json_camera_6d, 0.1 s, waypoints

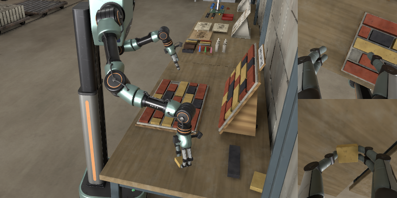R 142 262 1339, -1 88 48, 34 46 -82, 44, tips 0 -30 145, 12 31 146, -12 31 146. L 187 -235 2064, 40 75 53, 7 55 -83, 102, tips 0 60 146, 12 -59 147, -12 -59 147. Base. Camera 1791, 0 -88 -48
{"right": {"position": [0.142, 0.262, 1.339], "rotation": [0.942, -0.152, 0.299, 0.335, 0.455, -0.825], "gripper": 0.044, "thumb": [0.000, -0.030, 0.145], "index": [0.012, 0.031, 0.146], "middle": [-0.012, 0.031, 0.146]}, "left": {"position": [0.187, -0.235, 2.064], "rotation": [0.914, -0.370, -0.169, 0.068, 0.549, -0.833], "gripper": 0.102, "thumb": [0.000, 0.060, 0.146], "index": [0.012, -0.059, 0.147], "middle": [-0.012, -0.059, 0.147]}, "base": [0.000, 0.000, 0.000]}

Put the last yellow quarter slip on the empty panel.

{"right": {"position": [0.147, 0.247, 1.347], "rotation": [0.942, -0.151, 0.298, 0.334, 0.457, -0.824], "gripper": 0.029, "thumb": [0.000, -0.002, 0.135], "index": [0.012, 0.007, 0.140], "middle": [-0.012, 0.007, 0.139]}, "left": {"position": [0.187, -0.235, 2.064], "rotation": [0.916, -0.365, -0.168, 0.068, 0.554, -0.830], "gripper": 0.102, "thumb": [0.000, 0.059, 0.145], "index": [0.012, -0.059, 0.147], "middle": [-0.012, -0.059, 0.147]}, "base": [0.000, 0.000, 0.000]}
